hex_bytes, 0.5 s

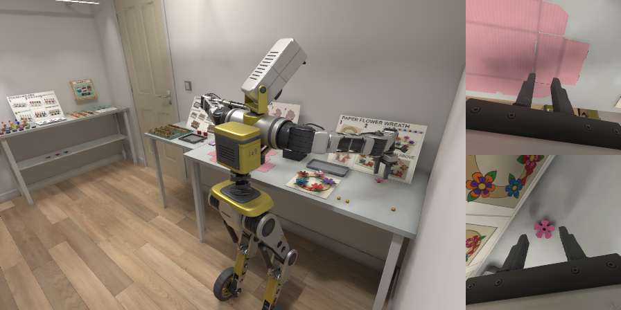R 721 626 1107, 0 100 0, 21 0 -98, 53. L 112 553 1367, 0 100 0, 72 0 -70, 27. Base. Camera 672, -2 40 91, 100 4 0

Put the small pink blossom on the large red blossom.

7F380F9458017FD7E485C800800800800800800C01800800800
